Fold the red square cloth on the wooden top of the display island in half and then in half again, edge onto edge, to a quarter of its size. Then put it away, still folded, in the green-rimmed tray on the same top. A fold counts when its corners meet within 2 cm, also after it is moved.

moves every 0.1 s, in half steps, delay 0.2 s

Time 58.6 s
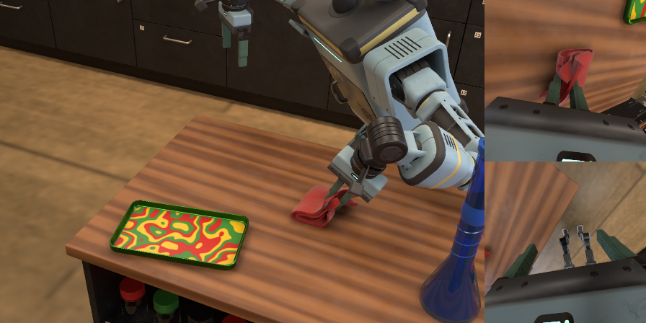C535 R498675620500600500465500594110e496637696 L552709516464590525427456552017e637696522

hold
hold
L491476506
L483450513
L477436516
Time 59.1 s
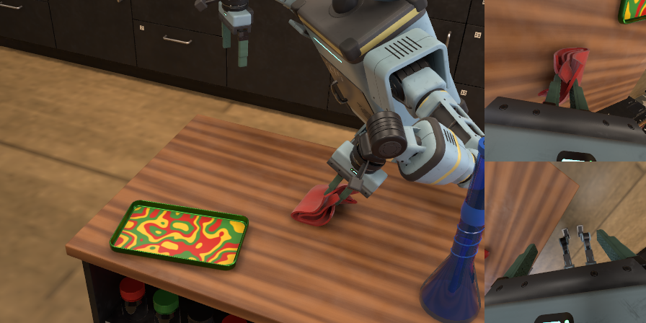C535 R498675620500600500465500594110e496637696 L552709516464590525427456552017e637696522

L471438516
L447452501501494504500
L420470487503488505500
L405484477504486507500
L398490474502486510500
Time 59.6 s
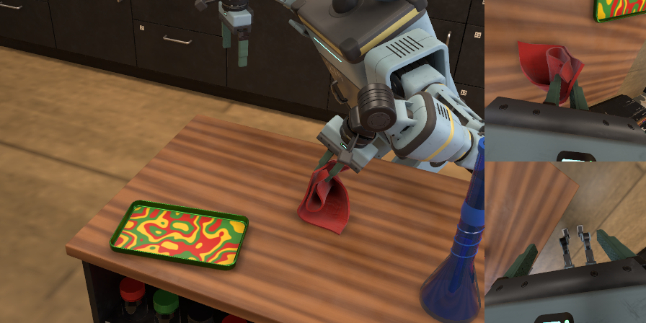C535 R498675620500600500465500594110e496637696 L542694518462589525426455550017e630674519

L398492472503484512500
L398494472505484511500e433442505
L396496473505484511500e423456505
L394500473502484510500
L396500473502484510500
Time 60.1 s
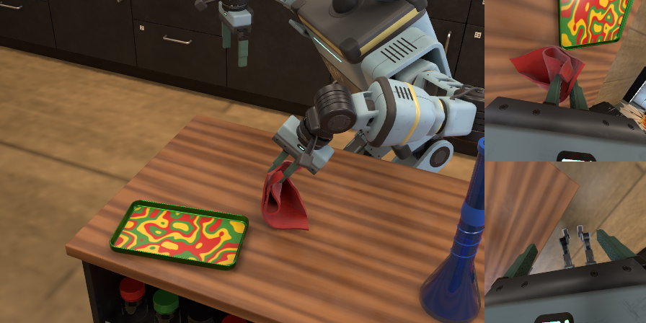C535 R498675620500600500465500594110e496637696 L518691512454586523424448539017e617657519

L398500472503484512500
L398500472503484512500
L396504473502484510500
L396506473502484510500
L400508472502486508500
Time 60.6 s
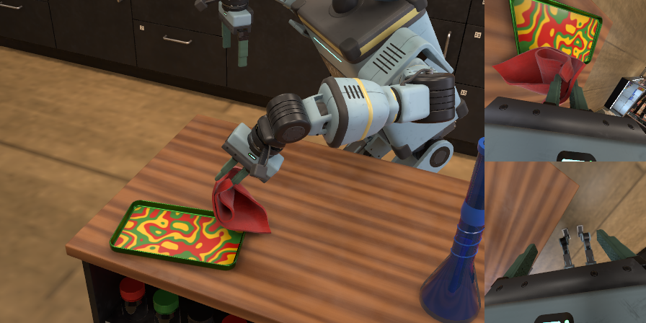C535 R498675620500600500465500594110e496637696 L490690505443580518424440526016e593650523

L415508476501490506500
L435510481500496502500
L466508488
L489504497
hold
